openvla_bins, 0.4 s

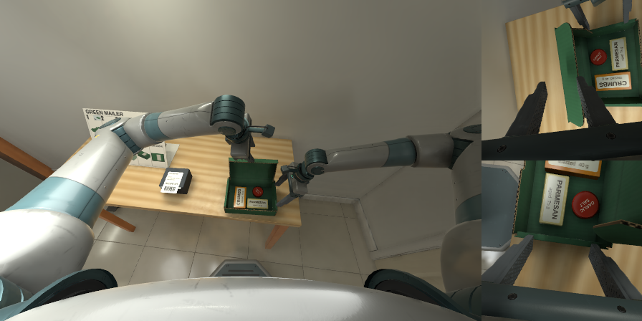R 173 152 731, -31 57 76, 6 -79 61, 90. L 39 -31 599, 26 27 93, -6 96 -26, 48. Base. Head 0 52. Camera 1570, 0 -61 -79

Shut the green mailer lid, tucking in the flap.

128 128 128 128 128 128 180 135 127 144 104 96 141 96 128 128 128 128 128
